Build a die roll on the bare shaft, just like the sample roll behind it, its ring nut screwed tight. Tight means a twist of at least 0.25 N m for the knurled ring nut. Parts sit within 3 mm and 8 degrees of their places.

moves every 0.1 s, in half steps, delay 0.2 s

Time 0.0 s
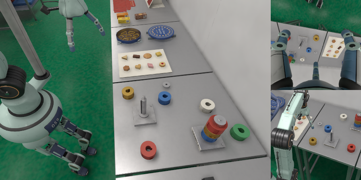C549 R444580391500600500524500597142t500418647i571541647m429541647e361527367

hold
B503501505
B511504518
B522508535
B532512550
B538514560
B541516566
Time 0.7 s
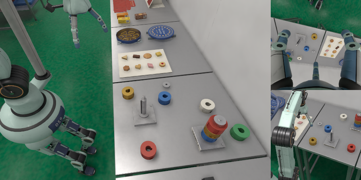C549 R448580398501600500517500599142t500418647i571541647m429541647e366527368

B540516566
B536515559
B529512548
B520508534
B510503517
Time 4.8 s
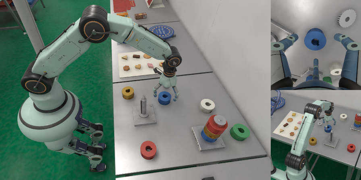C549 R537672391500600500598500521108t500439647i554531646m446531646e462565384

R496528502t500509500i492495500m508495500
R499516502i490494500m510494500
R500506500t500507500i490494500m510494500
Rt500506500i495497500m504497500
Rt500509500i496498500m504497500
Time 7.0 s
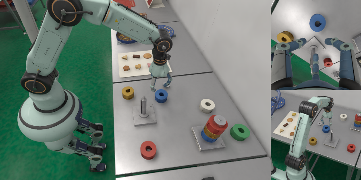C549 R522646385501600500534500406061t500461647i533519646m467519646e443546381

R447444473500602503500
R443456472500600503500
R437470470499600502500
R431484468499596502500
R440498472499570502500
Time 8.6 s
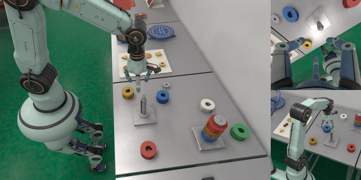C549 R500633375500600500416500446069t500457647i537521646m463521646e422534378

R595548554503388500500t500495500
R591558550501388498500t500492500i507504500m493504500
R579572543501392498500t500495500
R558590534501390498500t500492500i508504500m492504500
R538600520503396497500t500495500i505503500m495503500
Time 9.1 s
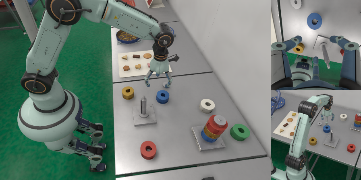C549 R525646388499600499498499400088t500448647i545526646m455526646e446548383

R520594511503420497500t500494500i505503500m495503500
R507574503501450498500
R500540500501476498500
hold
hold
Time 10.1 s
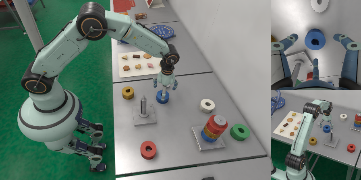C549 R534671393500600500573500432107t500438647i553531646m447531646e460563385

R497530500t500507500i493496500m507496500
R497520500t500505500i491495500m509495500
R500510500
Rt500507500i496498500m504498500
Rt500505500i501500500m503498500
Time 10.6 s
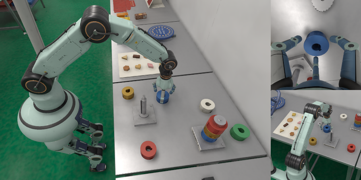C549 R533679393500600500573500431083t500450647i543525647m457525647e463566386

Rt500505500i501501500m501500500
Rt500503499i494497499m505497499
Rt500514497i480489495m518489495
Rt500524493i468482488m531482488
R500492500500502500500t500527491i466481486m534481485
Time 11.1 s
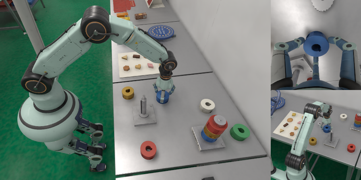C549 R533679393500600500573500431071t500457647i538522646m463521646e463566386

R499468502500516500500t500523493i471483489m530484488
R499438502498536499500t500518495i476486492m525486491
R494408498500564500500t500515497i479487494m522488494
R486390492500586500500t500513497i481489495m519489494
R473390483500598500500t500512497i482490495m518490495
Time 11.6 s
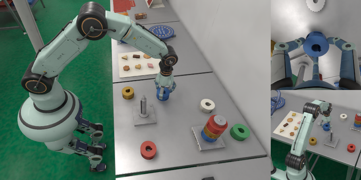C549 R533670394500600500558500419068t500459646i537521646m464520646e460563386

R459400477500600500500i483491496m517491496
R443412469500598503500
R429422461500598503500t500513497i482490495m518490495
R418428455500602500500
R415432452500602500500
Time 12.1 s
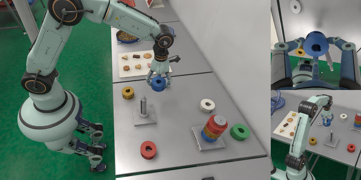C549 R522643387500600500471500404068t500458646i537521646m464520646e445547382

R414438454500598503500
R415448455500594503500
R434480467499568502500
R456510478499540502500
R482516488500518503500
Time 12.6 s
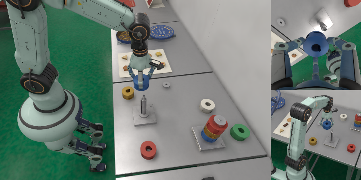C549 R500628375501600501407501463068t500458646i537521646m464520646e420533378

hold
R500500500499500502500
hold
hold
hold
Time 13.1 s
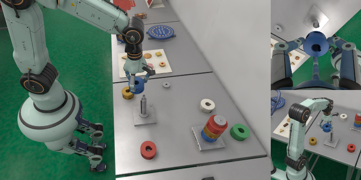C549 R496630373500600500403500475068t500458646i537521646m464520646e417532378

R518502484
R535506466
R538514459
R534520464
R519532479
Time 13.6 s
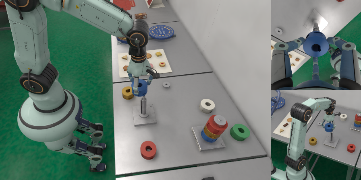C549 R501631369500600500403500474068t500458646i537521646m464520646e420533377

R505538494
R500526500
R500508500
Ri483489495
hold
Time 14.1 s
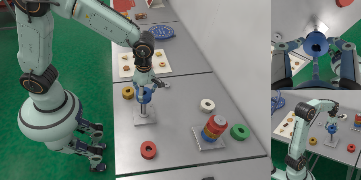C549 R504639365500600500403500474068t500458646i537521646m464520646e428536375

R500502500
R500514500
R500526500
R500532500
R500538500
R500554500
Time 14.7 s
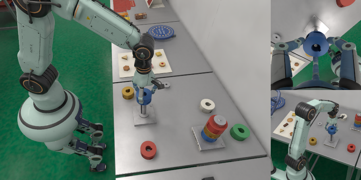C549 R504642365500600500403500474068t500458646i537521646m464520646e429537375

R500568500
R499576502
R497574500
R498554499
R498532499
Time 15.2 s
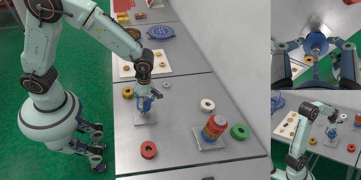C549 R504658365500600500403500474068t500458646i537521646m464520646e437541374

R498514499t500515497i481489495m519489494
hold
hold
Rt500508499i490494498m510494498
R500498500t500501500i500500501m500501500
Rt500498500i502501500m498501500
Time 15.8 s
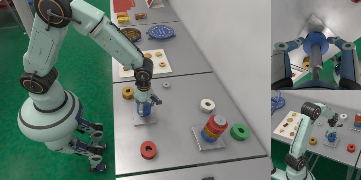C549 R504666365500600500403500474068t500457646i537520646m464520646e441544374

Rt500496500i503502500m497502500
Rt500490500i508505499m490506500
Rt500489500i510506500m489507500
R499498502t500497500i503503500m496503500
R492480514500496500500t500496500i504503500m496503500
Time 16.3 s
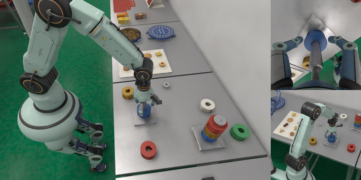C549 R504666365500600500403500474083t500450647i543524646m458524647e441544374

R482462532500490500500t500496500i504503500m496503500
R464468564500480500500
R452486592500472500500t500496500m497502500
R443500603500468500500i502502500m498501500
R441506602502468501500t500496500i503502500m497502500
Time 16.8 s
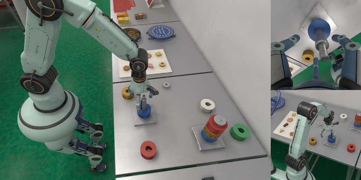C549 R498660375500600500407500464099t500443647i550528647m450529647e435540377

R441522599502468501500
R447538588502470501500i503501500m497502500
R463548562502476501500
R482550532502486501500
R497532510
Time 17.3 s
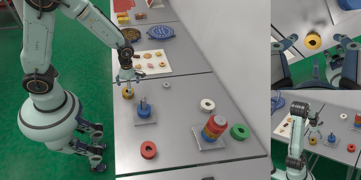C549 R484666401500600499421500438107t500438647i553530647m447531647e428537386

R500512503
hold
hold
hold
R500522500t500504500i496498500m503498500
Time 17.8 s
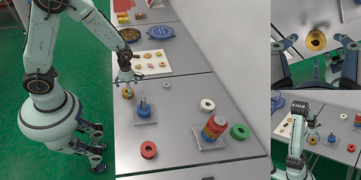C549 R482672403500600500424500436108t500438647i554531647m446531647e432539388

R497542500t500507500i494497500m505497500
R497548500t500518499i480489499m520488499
R499540502t500509500i493496500m507496500
R499522502t500505500i490494500m510494500
R499508502t500501500m504498500
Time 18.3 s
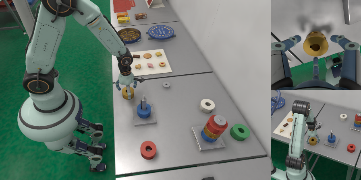C549 R482680403500600500424500436083t500450646i542524647m457525647e437543390

Rt500504500
Ri499500500m504497500
Rt500505500m501500500
Rt500505500
Rt500505500
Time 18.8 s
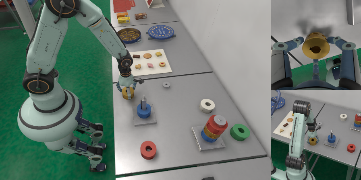C549 R482682403500600500424500436072t500456646i539522647m462522647e439544390

Rt500511498i484491496m516490496
R498498499t500523493i468482488m532481487
R498496499t500533488i458476479m542475478
R500494500500498500500t500531488i461478481m539478480
R500474500500486500500t500528490i465480484m536480483
R498444499500466500500t500525492i468482487m533482486
R500408500500438500500t500522493i470483488m530483488
R501376498500410500500t500521494i471484489m529483489
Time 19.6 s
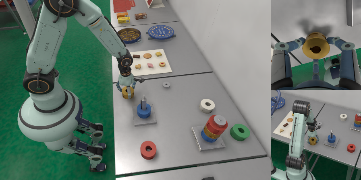C549 R482679403500600500429500430067t500459646i536521646m464521646e438543390

R510370485500394500500i472485489m528483489
R516384464500394500500i472485490m528484490
R531396443500390500500t500521494
R543408427500392500500t500520494
R551420418500392500500i473485490
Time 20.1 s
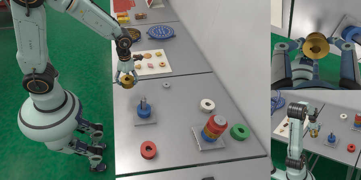C549 R484650398500600500509500400067t500459646i536521647m464521647e419533384

R553430412500394500500
R555436406498392499500i473486490
R558440403498392499500
R547466420498414499500
R531500443498444499500
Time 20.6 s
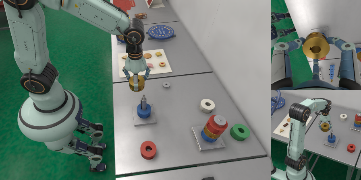C549 R498632375500600501589500454068t500459646i536521647m464521647e418532379

R515514469497472500500
hold
R500496500498498499500
R499494502
hold
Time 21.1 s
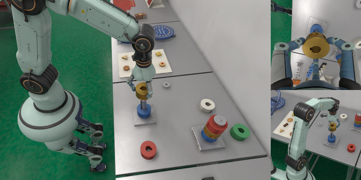C549 R504632364500600500599500490068t500459646i536521647m464521647e425535375

hold
R502518501500502500500
R502542501
R502544501500502500500
R501530498
R500524500
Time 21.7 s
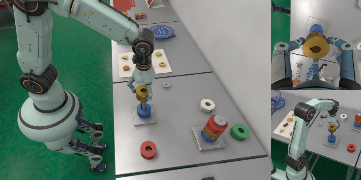C549 R504638365500600500599500489068t500459646i536521647m464521647e427536375

R499524502
R500536500
R500546500
R500556500
R500556500
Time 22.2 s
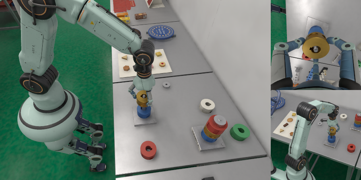C549 R504648365500600500599500489068t500458646i536520647m464521647e432539375

R500542500
R500524500
R500506500
hold
hold
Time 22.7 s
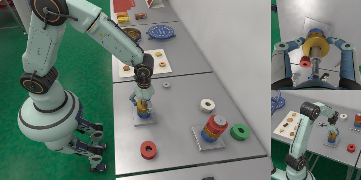C549 R504662365500600500599500489067t500458646i536520647m464521647e439543374

R498500499t500510498i485493496m514491496
Rt500501500i500500501m500500501
Rt500498500i502501500m498501500
Rt500496500i503502500m497502500
Rt500490500i508505499m491505499
Rt500487500i511507499m489506499
R500498500t500496501i504503500m496502500
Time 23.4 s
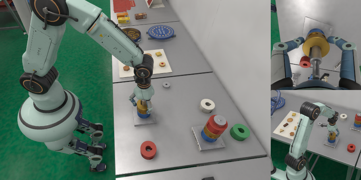C549 R504662365500600500599500489074t500455646i540522647m461523647e439543374

R499474492500506500500t500496500i504503500m496502500
R499450479500512500500t500497500i503502500m497502500
R501454447500522500500i503502500
R506474413500534500500t500496500i503502500m496502500
R511498391500538500500
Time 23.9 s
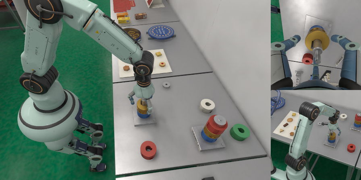C549 R504655361500600500598500482095t500444646i548528647m452528647e436541374

R510518385500538500500t500497500i503502500m497502500
R508528388500538500500m498501500
R507530393499538502500t500497500i503502500m497502500
R506538400497538500500m498501500
R506548410498536499500
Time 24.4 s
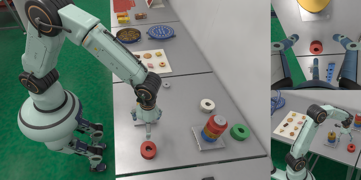C549 R506658332500600501586501449104t500440647i552530647m448530647e440545362

R505554437498528499500
R502552468498516499500
R500532490498506499500
hold
hold
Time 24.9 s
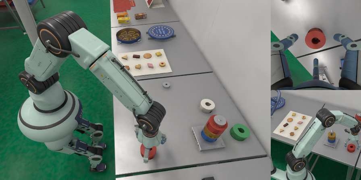C549 R507671314500600501571501429107t500438647i553531647m447531647e448555350

hold
hold
R500526503t500505500i497498500m503498500
R501548506t500514500i485491500m515492500
R501552506t500506500i491495500m509495500
R499542504t500507500i493496500m507496500
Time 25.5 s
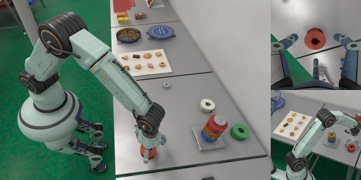C549 R507673315500600500571500429106t500439647i553531647m447530647e449556350

R499526502t500504500i495497500m504497500
Rt500505500
Rt500507500i496498500m504497500
R498500499t500505500i496497500m504498500
Rt500505500i496498500m505498500
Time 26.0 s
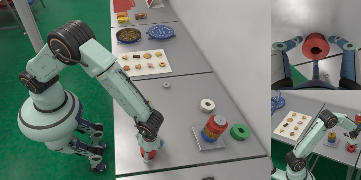C549 R507682315500600500571500429079t500451647i540523647m459523647e453561348

R500500500i496498499m504498499
Rt500516497i481489495m520489495
Rt500527492i467481487m533481487
R500492500500498500500t500528491i466480485m534480485
R499472502500482500500t500522493i472484489m528483489
R499450502500460500500t500517496i478487493m522487493
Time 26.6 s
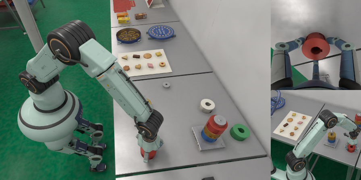C549 R507682315500600500571500429067t500458646i536521646m464521646e453561348

R501434506500430500500t500513497i482490495m518489495
R503426513500406500500t500511498i485491496m515491496
R501424521500396500500t500510498i486492497m514492497
R497428529499396502500i487493497m513492497
R496432540499396502500t500510498
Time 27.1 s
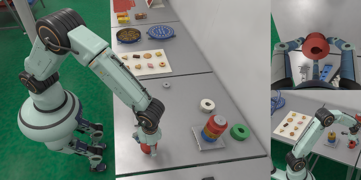C549 R507667317500600500598500482068t500458647i536520646m464521647e447554352

R494436549500396500500
R496444556500396500500
R497448562502394501500
R497452564502394501500
R495454563500394500500
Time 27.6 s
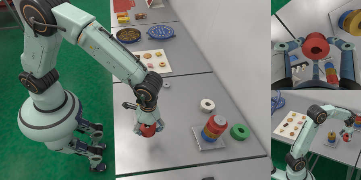C549 R506650330501600500570500572068t500458647i536521647m463521647e438544361

R495456563500394500500
R494458562500396503500
R495458560502396501500
R497458562500394500500
R497464564500396500500
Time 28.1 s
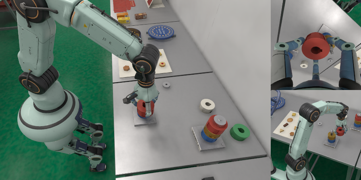C549 R505638347500600500477500597068t500458647i536521647m463521647e431538369

R496470566500400500500
R496492553502426501500t500511497i486492496m514492496
R497512539502456501500
R499514520502480501500
Rt500512498i485491496m516491496
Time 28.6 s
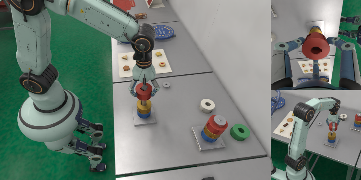C549 R504632363500600500412500548068t500458646i536521646m463521647e425535375

R500500500501500498500t500514497i483490495m518490495
Rt500515497i482489495m519490495
hold
Rt500514497i483490495m518490495
R500502500
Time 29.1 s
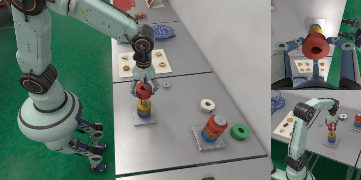C549 R504633365500600500410500543068t500458646i536520646m464521647e425535376

R500520500t500513498i484490496m516490496
R500540500
R500546500
R500540500
R500532500t500512497i485491496m515491496
R500530500i486492496m515492496
